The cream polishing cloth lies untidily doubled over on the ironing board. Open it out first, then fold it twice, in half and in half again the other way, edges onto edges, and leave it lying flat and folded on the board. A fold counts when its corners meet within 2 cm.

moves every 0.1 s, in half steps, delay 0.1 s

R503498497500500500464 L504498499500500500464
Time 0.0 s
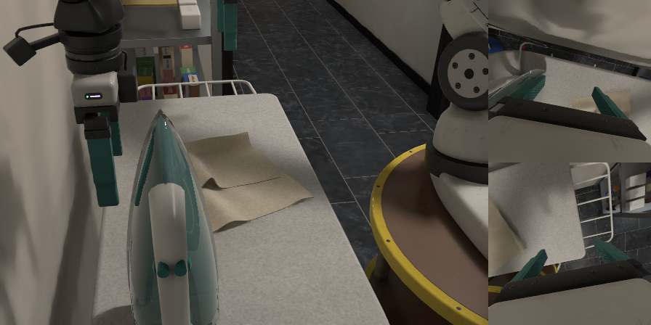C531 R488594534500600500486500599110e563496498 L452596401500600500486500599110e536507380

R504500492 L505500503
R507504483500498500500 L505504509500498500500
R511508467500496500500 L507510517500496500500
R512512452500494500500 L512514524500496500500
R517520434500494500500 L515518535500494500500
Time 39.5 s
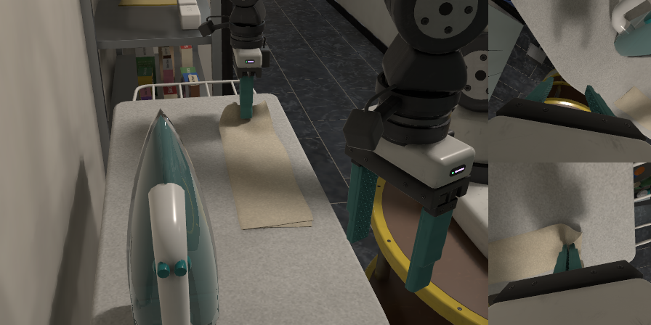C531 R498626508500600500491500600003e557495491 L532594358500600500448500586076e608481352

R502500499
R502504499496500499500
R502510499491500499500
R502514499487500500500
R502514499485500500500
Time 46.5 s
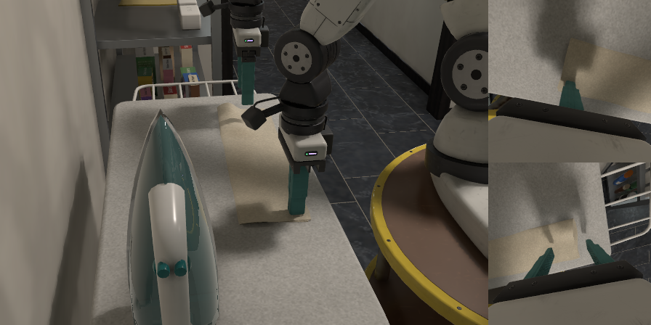C531 R498620519500600501491499600076e560495493 L517630429500600500486500599000e564492402

hold
hold
R509518495498500501500
R514538491496500501500
R512542492494500500500
R510536493
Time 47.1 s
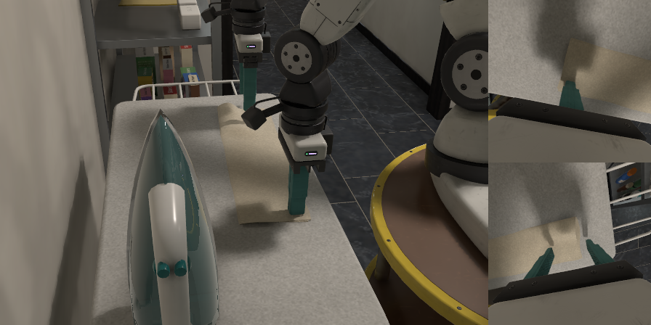C531 R499624519500600499491501600076e559496495 L517630429500600500486500599000e564492402

R507528496
R505522496
R502510499
hold
hold
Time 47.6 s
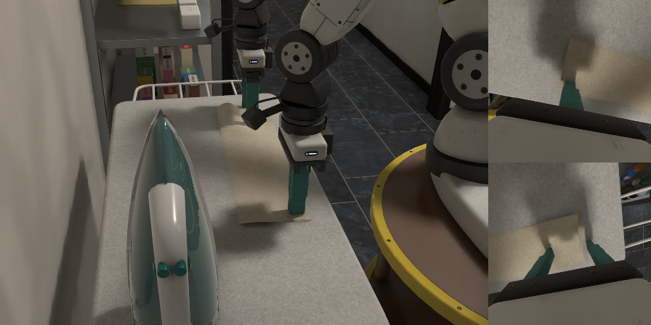C531 R500631518500600497491503600076e556498497 L517630429500600500486500599000e564492402

R503508495500500500491
R502510493498502501482
R503510489
R504510486498500501473
R505510482
R504510486498500501490
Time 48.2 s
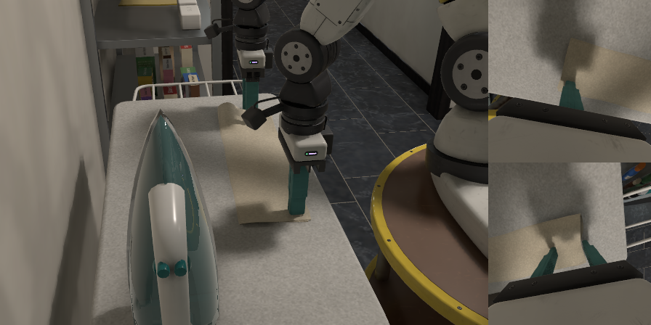C531 R500631516500600496492504600051e556498497 L517630429500600500486500599000e564492402

R503510489498500501490
R503510484496500501490
R504510486496502501490
R503510482496502499490
R503510484496500499490
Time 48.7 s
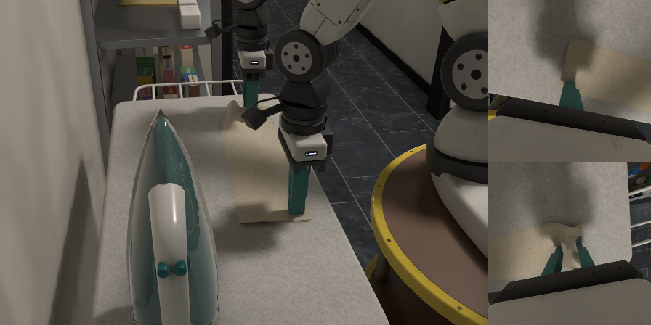C531 R501631515500600495492505600033e557498497 L517630429500600500486500599000e564492402

R504510480496500501490
R503510484496500501490
R503510482496500501490
R503510491498500501492
R504510492500500500492
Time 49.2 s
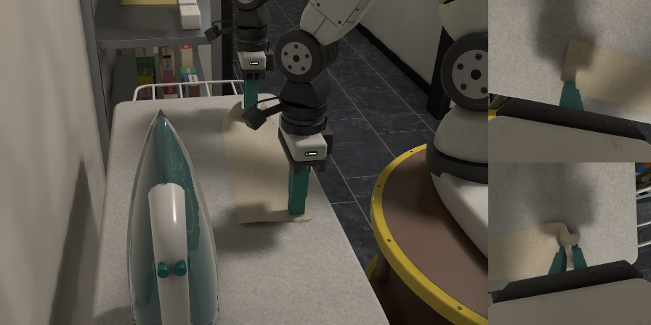C531 R501631512500600492492508599011e557498497 L517630429500600500486500599000e564492402

R503510497500500500495
R503510495500500500495
hold
hold
R503494491505500503500 L503482495
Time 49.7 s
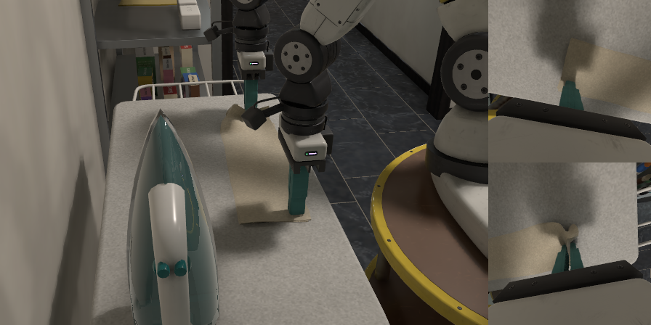C531 R501631512501600492492508599007e557498497 L517630429500600500486500599000e564492402

R505478488511500503500 L503460491499500498540
R505460482511500503500 L505444477500498500540
R505450477507500502500 L509436462500494500540
R506448473 L511436448500492500540
R506452465500500500490 L512440438498492501540
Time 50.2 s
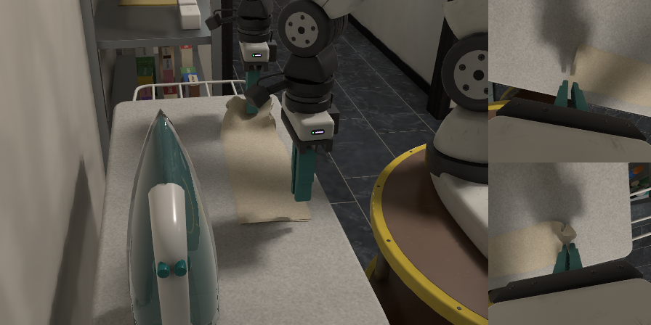C531 R501622507499600499492500600004e561492489 L518618423500600500483500599021e571487395

R508460458 L514450424498490501540
R508466453 L517460415499490498526
R507470450 L518464410499490498500
R507472450 L518466410500488500500
R509472449 L518466410498490501500
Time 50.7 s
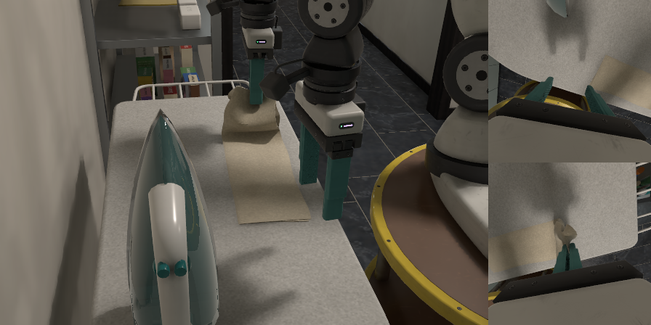C531 R503612495499600499492501600004e568487481 L522605401500600500474500596077e584481377

R510472451 L518468410498490501500
R508474451 L519468412500490500500
R508474451 L519468414499490498500
R508476458 L515472426497492499500
R504482467 L511478442498494501500
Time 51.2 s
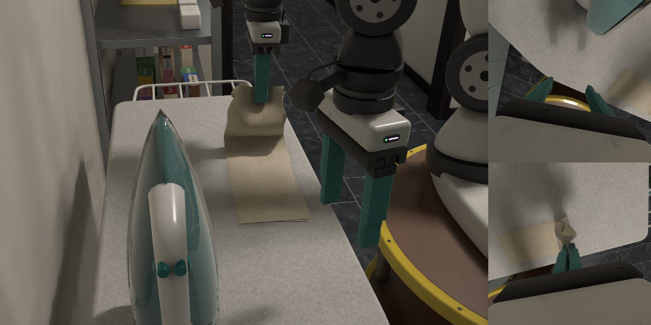C531 R505605482499600500492500600004e574483475 L527597377500600500464500593077e597480361

R504488480 L509486462498496501500
R505492488 L506492479
L503496491
L501498497500498500500
L502498499
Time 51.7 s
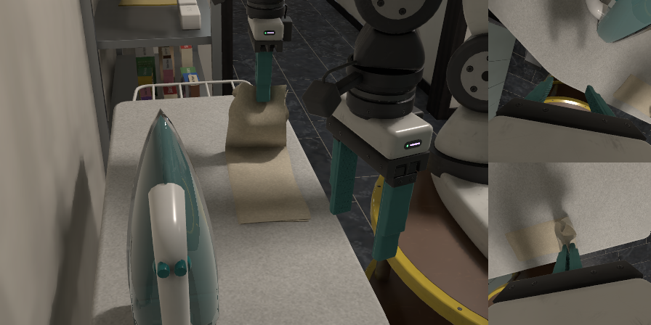C531 R505603478499600499492501600004e576482472 L528594370500600500462500593077e602480357

hold
hold
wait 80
R504504480
R508512458502498499500
R513522435
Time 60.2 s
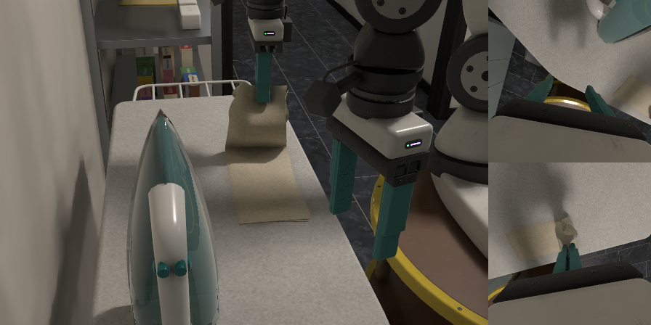C531 R505603476499600499492501600004e576482472 L528594370500600500461500592077e602480357

R515530420500496500500
R514546416
R510562419
R510568426500500500500e433522506
R510564432e432524503
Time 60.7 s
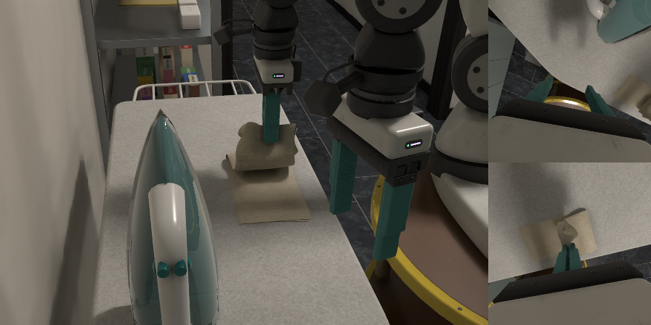C531 R508615456500600500489500599004e568484471 L528594370500600500461500592077e602480357

R509550441
R509534449
R508522458
R506516465498500501540
R504510480498500501540
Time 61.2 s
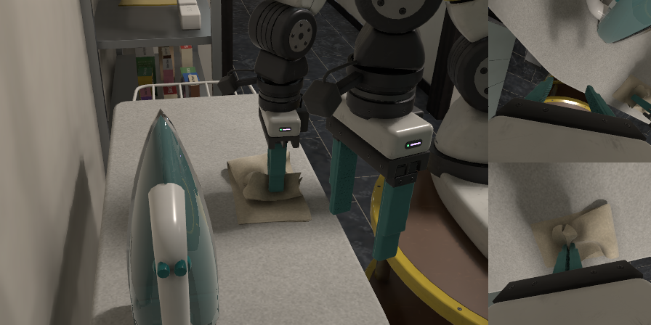C531 R510627440500600501489499599004e554489469 L528594370500600500461500592077e603480357

R502502493500500500540
R502500499500500500540
R502500499500500500540
R503498501500500500525
hold
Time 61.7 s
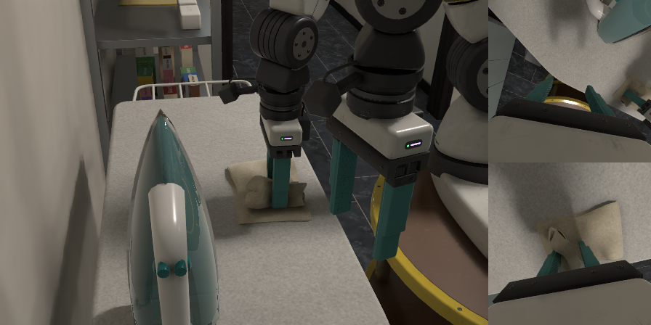C531 R510629437500600500490500599044e552490468 L528594370500600500461500592077e603480357

hold
hold
hold
R501500497
R505500482
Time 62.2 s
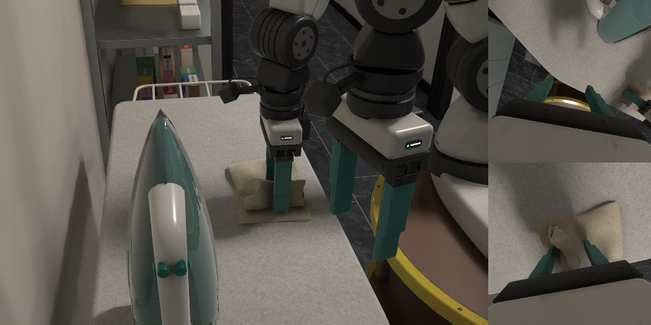C531 R510629437500600500489500599065e552489468 L528594370500600500461500592077e602480357

R506498465
R508496451
R508496445500500500511
R508490445
R508480451
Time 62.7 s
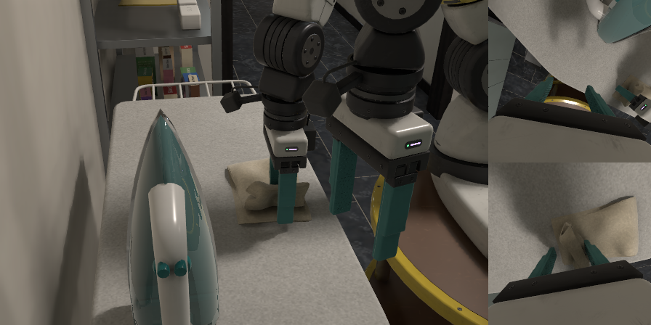C531 R511628427500600501489499599065e550490463 L528594370500600500461500592077e602480357

R505452477
R500426508
R497418537
R495424558
R493434571
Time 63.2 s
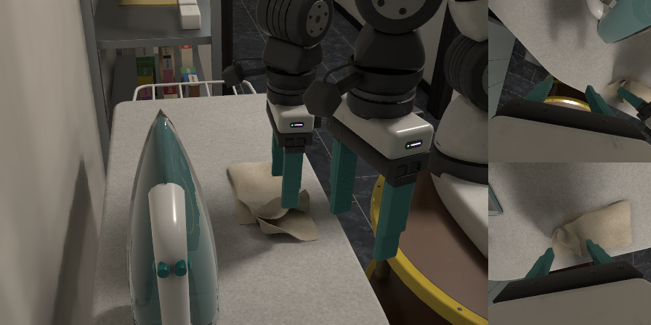C531 R511614425500600501489499599076e562485464 L528594370500600500461500592077e603480357

R493442578500500500500
R495452571
R496460560
R497470543
R500482527
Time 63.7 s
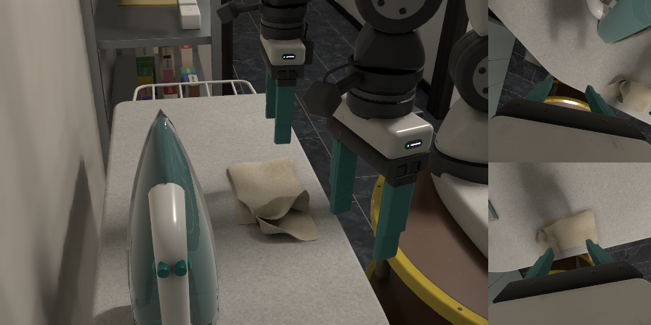C531 R509599444500600500489500599076e579481466 L528594370500600500461500592077e602480357

R500490513
R501496504
hold
hold
R501502497500496500492
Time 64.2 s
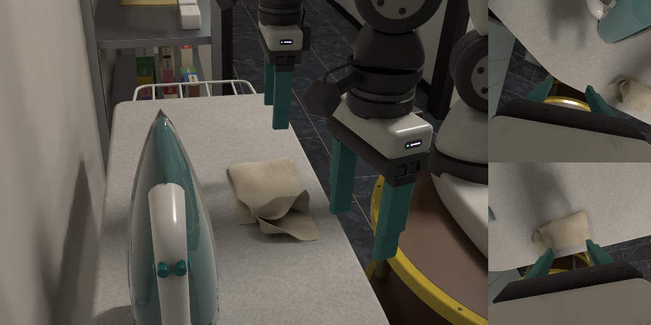C531 R509596447500600500489500599076e581481466 L528594370500600500461500592077e602480357

R501504497500492500500
R501506497500488500500
R501506497500486500500
R501510497500480500500
R501514496500472500500
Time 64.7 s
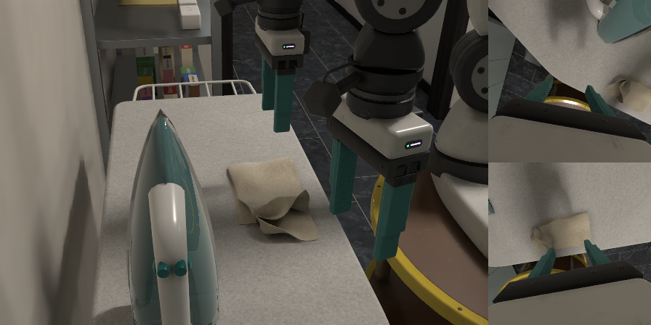C531 R509598447500600500479500598068e580481466 L528594370500600500461500592077e602480357

R501516496501466502500
R501518496501464502500
R503520495500464500500
R500518494500466500500
R500518494500466500500
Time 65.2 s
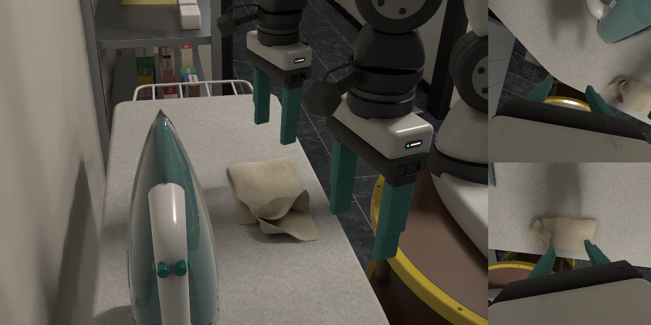C531 R509603445500600500448500586068e576482467 L528594370500600500461500592077e602480357

R501518496500464500500
R501518496500464500500
R500518494500464500500
R500520494500464500500
R500518494500464500500
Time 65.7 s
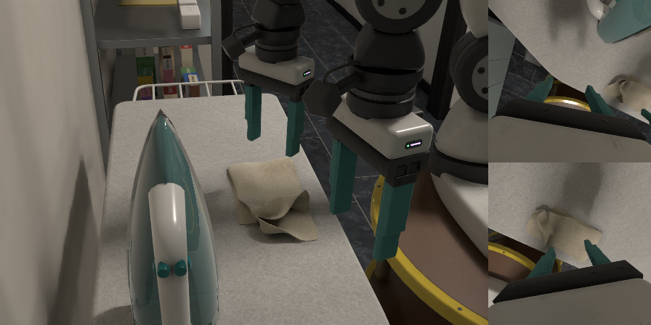C531 R508609444500600500422500563068e571483468 L528594370500600500461500592077e602480357

R503518495500464500500
R503518495500464500500
R500518494501464502500e477510514
R500518494500466500500e477510514
R501518496498466501500
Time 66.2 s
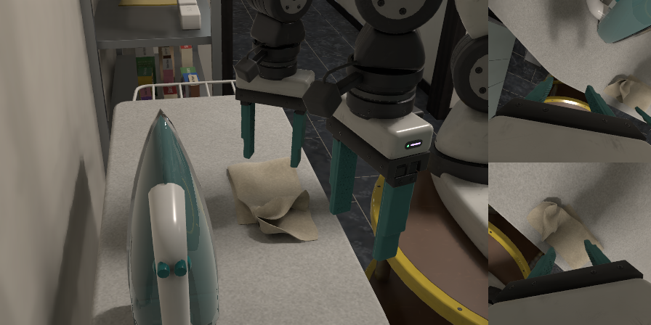C531 R508614442500600501405500532068e565485470 L528594370500600500461500592077e602480357

R500518494498464501500
R500520494500464500500
R500520494501466502500
R500522494501470502500
R501524496500474500500
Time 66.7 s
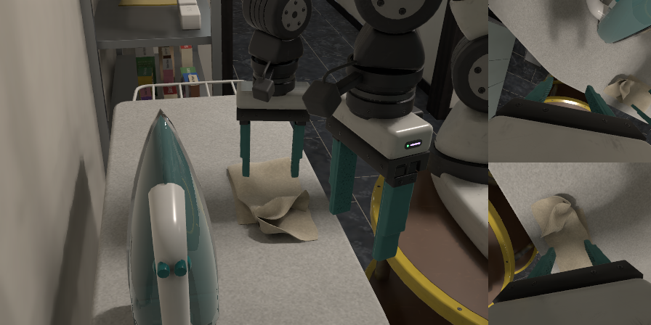C531 R507620440500600500400500499068e559487472 L528594370500600500461500592077e602480357

R501530496500482500500
R501532497500490500500
R501532497
R502528499
R501516510
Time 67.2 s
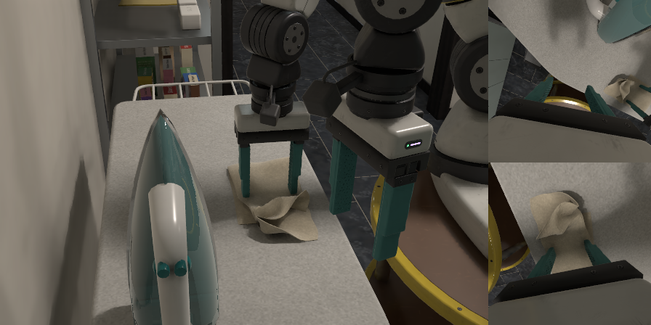C531 R507629439500600500401500487068e551491473 L528594370500600500461500592077e603480357

R500504519
R498500528
R498502528
R498500528
R498500528
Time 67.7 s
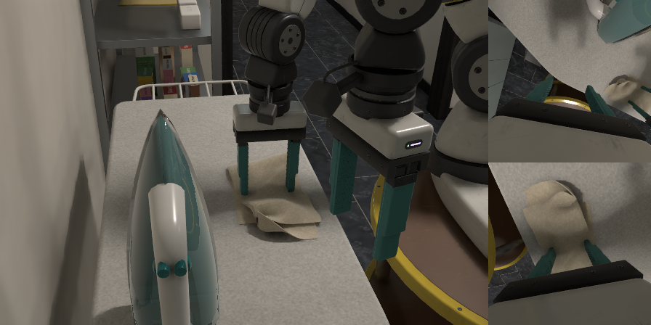C531 R506630444501600500401500488068e550492475 L528594370500600500461500592077e603480357

R498502528
R498500528
R498500528
R499500523
R500500515
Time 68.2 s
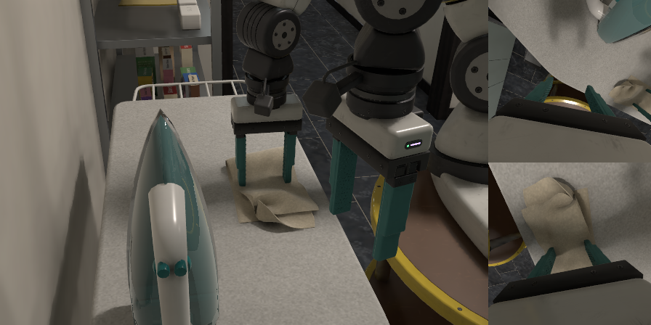C531 R505630451501600500401501487068e552492478 L528594370500600500461500592077e602480357

hold
R501500504
hold
L501500502500500500460
R501500504501500497500 L499504511500502500460
R501500504503500495500 L495512523500504500460
R501500502503500495500 L490520537500508500500
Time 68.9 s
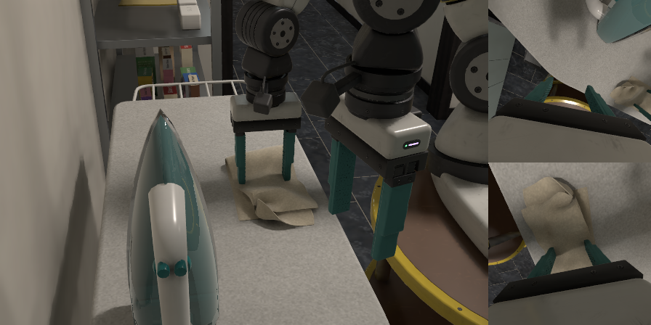C531 R505630452501600500401501488068e552492478 L528594370500600500462500592077e602480358

R501498502503500495500 L486526548500510500460
R500498506 L480534563500512500464
R498500513 L477540572501512502500
R497500516500500500500 L476544577501514502500e440506563
R497500516 L476544577501514502500
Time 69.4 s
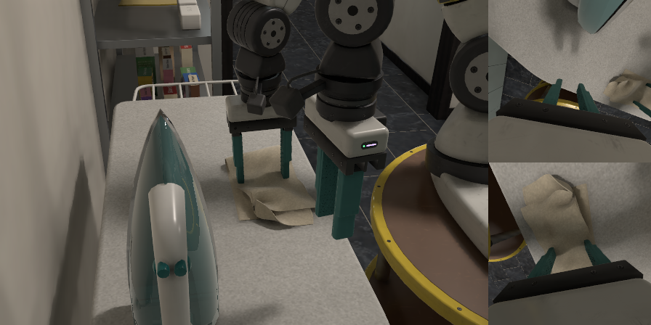C531 R505630454505600502401505488068e550493479 L522603385500600499471501596037e589480368

R498500515 L477540574501514502500
R498500515 L479536567503512501500
R497500516 L486530555502510499500
R498498513 L487522540502508499500
L493514525501506502500
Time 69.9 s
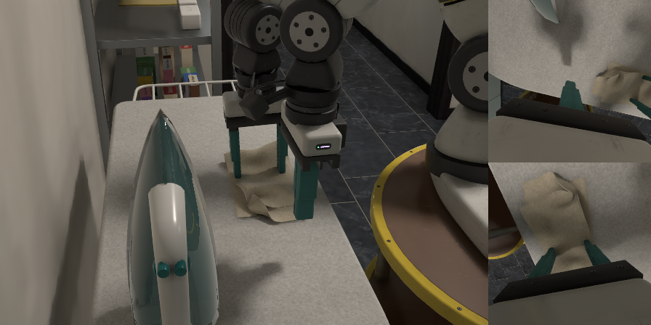C531 R503630458505600501401505487068e551493481 L516614404501600499483501599000e575484384

R501500502 L497508516
hold
hold
L502498499
hold
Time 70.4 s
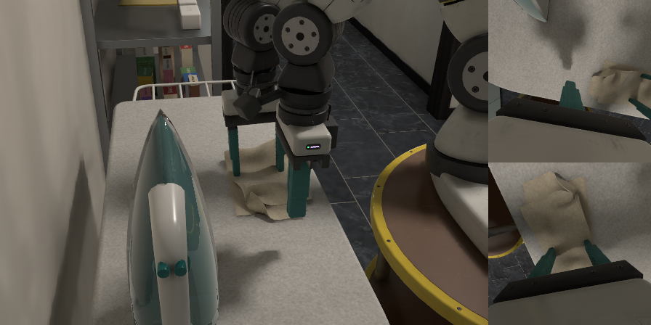C531 R503630459505600501401505487068e551494481 L515616409500600499485501599000e573485387

L500500500502500499500
R502498499496500499500 L496498508506500500500
R502498499491500497500 L489496518511500501500
R502498499488500495500 L479496532516500503500
R502498499484500495500 L471496543522500504500
R502496499479502494500 L466494551528500504500
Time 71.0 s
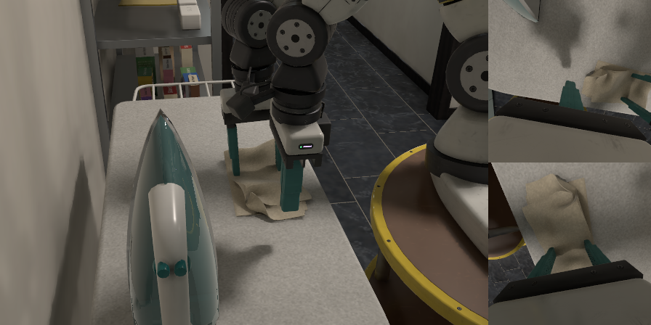C531 R503629459507600496401506487068e551494484 L512616413499600507485493599000e571486386

R501496497479502492500 L462494558531500505500
R501498497479500492500 L458498568531500505500
R502498499481500493500 L461506571529500506500
R504498499488500495500 L467512569522500504500
R503500497493500498500 L478518563515500502500
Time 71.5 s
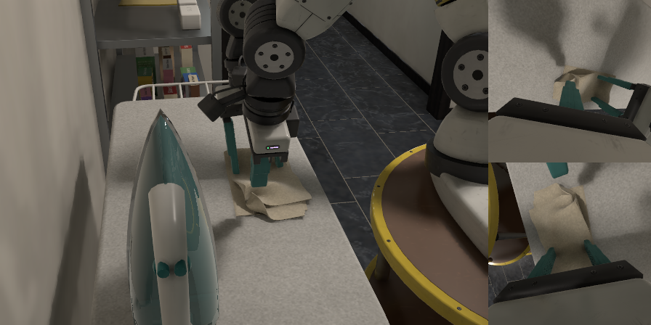C531 R503629459513596477401510486068e552499494 L501616430496594533486467593000e561489382

L488518548511500503500
L494514529
L499514509
L502520493
L503524482500500500500
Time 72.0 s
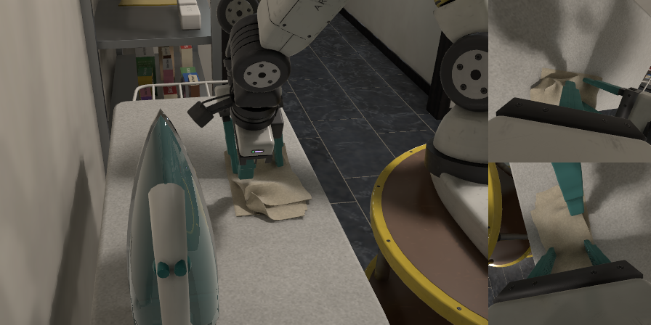C531 R503629459513596474402510486068e552500496 L497621441495591540487459590000e553494384

L502524480498500501500
L502520479496500499500
L504520474495500497500
L508520466493500498500
L505510463491500499500
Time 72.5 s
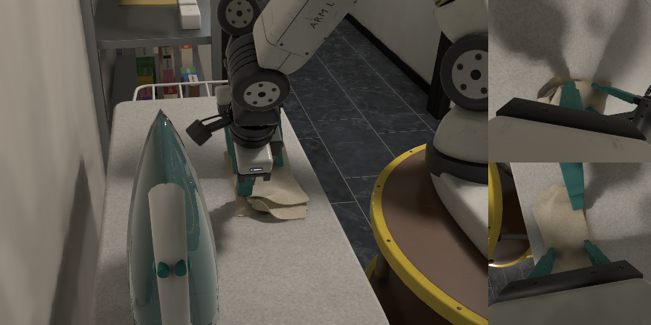C531 R503629459514595474402510486068e552500496 L497627436495592538487462591000e550496382

L505504463491500499500
L505500463489500499500
L505498463489500499500e512494517
L506496465489500499500
L510488465489500499500
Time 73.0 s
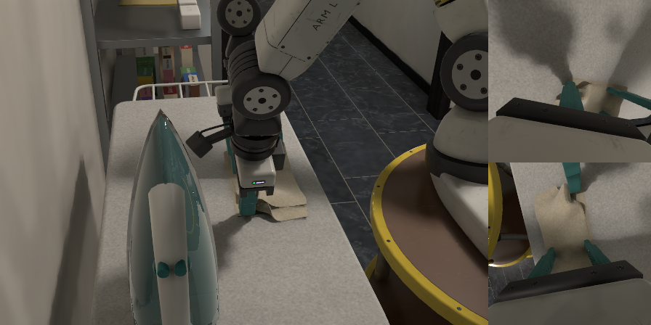C531 R503629459514595474402510486068e552500496 L497628426496595530486470594000e552495384

L515478468489500499500
L526462477489500497500
L543450489489500497500
L558458505491500499500
L564476518491500499500
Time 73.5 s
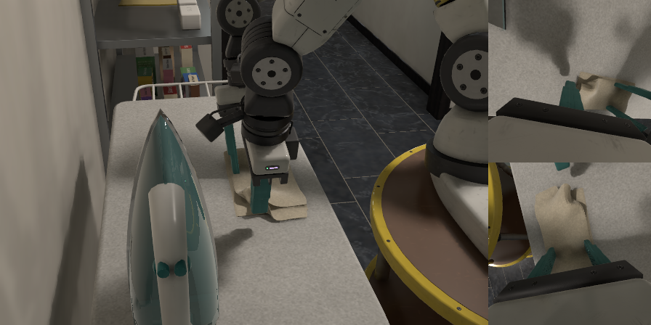C531 R503629459514595473402510486068e552500496 L503621420497598520486479597000e562489386

L552488519493500498500
L536492516496502499500
L521496506
hold
hold
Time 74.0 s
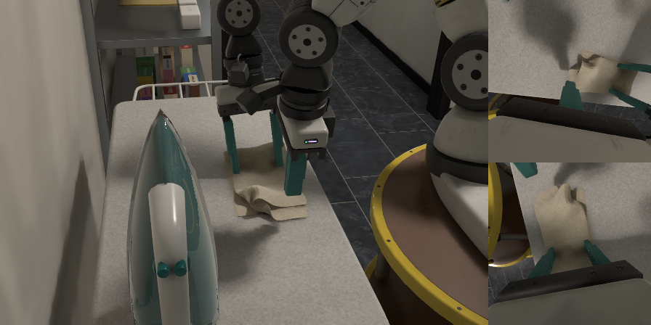C531 R503629459514595473402510486068e552500496 L515617424498599515486485598000e572485388

hold
L502498499500502500515
L502498499498506501500
L502500499499512503500
L502502499499514503500
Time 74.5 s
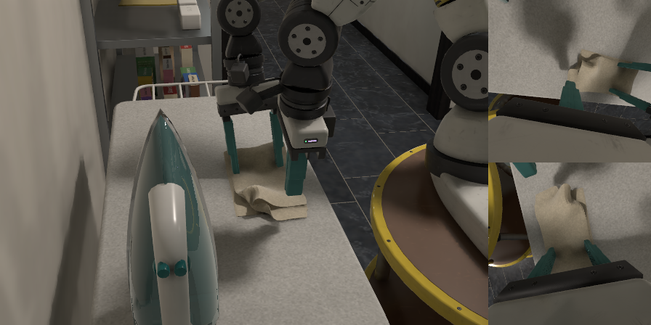C531 R503629459514595474402510486068e552500496 L515617424498599515489485598006e571486388

L502502499499520503500
L503500501499528504500
L502502499497532505500
L502502499495534506500
L502502499497534505500
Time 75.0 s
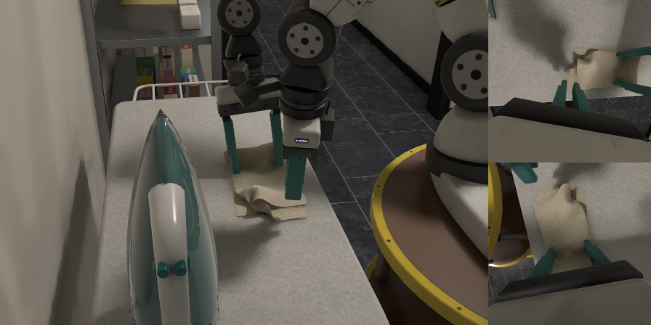C531 R503629459514595473402510486068e552500496 L515617424498599514508486599015e570486387

L504504499497534505500
L504504501497534505500
L503502501497536503500
L502502499495536504500
L502504499495534506500
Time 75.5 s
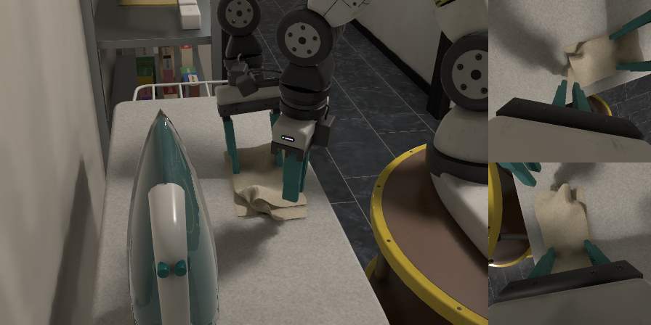C531 R503629459514595474402510486068e552500496 L515619424498599511540490591015e569486387

L504502501497534505500
L504502499497534503500
L502502499497534503500
L503502501497536503500
L502502499497536503500
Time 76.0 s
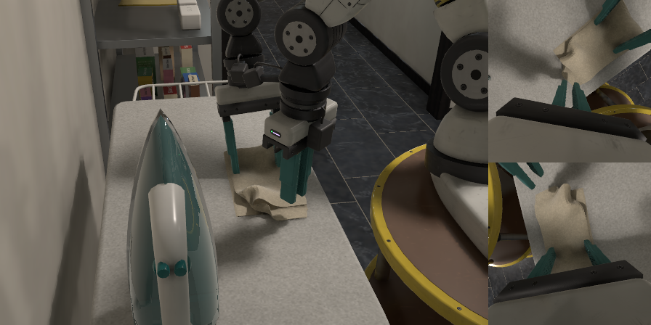C531 R503629459514595474402510486068e552500496 L515620425497600508571496570015e567487387

L502504499497534503500
L502504499497534503500
L503502501497534503500
L502502499497536503500
L502504499496534501500
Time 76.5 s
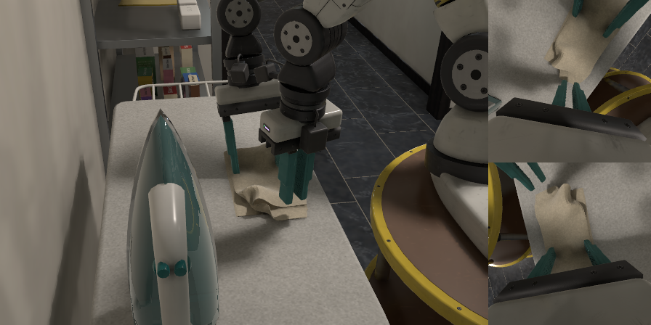C531 R503629459514595474402510486068e552500496 L515621425497600506591500542015e565488386

L502508499496530501500
L503514501497526503500
L503522501498518501500
L503530501500510500500
L502532499
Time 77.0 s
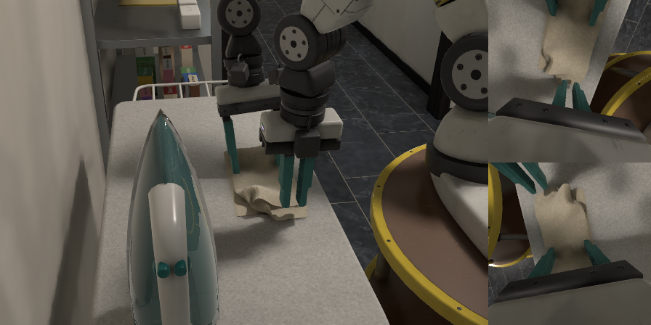C531 R503629459513595474402510486068e552500496 L515624426497600503599502517015e562490387

L502528499500500500511
L497516499
L491504499501500502521
L489500497e495504506
L489500497500500500529e495504506
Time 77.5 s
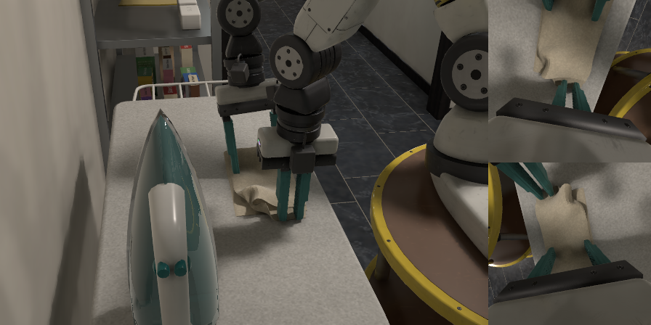C531 R503629459513595474402510486068e552500496 L515630426498600503599502515015e558492389

L491500497
L492500496500500500510
L491500497
L491500497500500500511
L488500495
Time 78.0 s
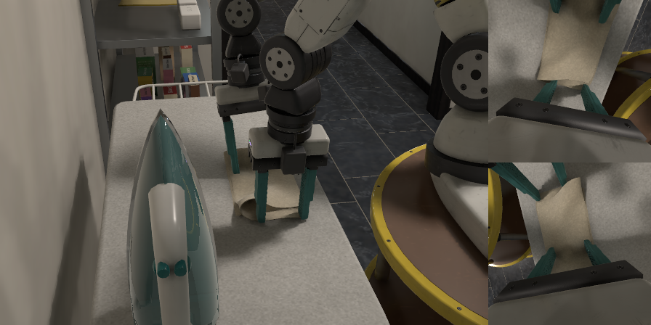C531 R503629459514595474402510486068e552500496 L511630425498600504599502515057e556493390

L491500497501500502510
L488500495
L490500495499500503511
L489500497
L491500497500500500510
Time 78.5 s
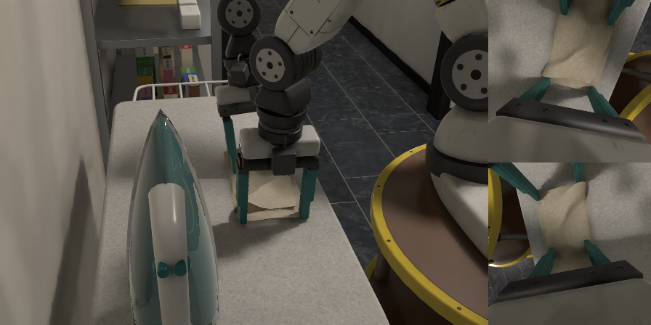C531 R503629459514595474402510486068e552500496 L507630425497600504599502515090e555494389

L488500495
L491500497
hold
hold
hold
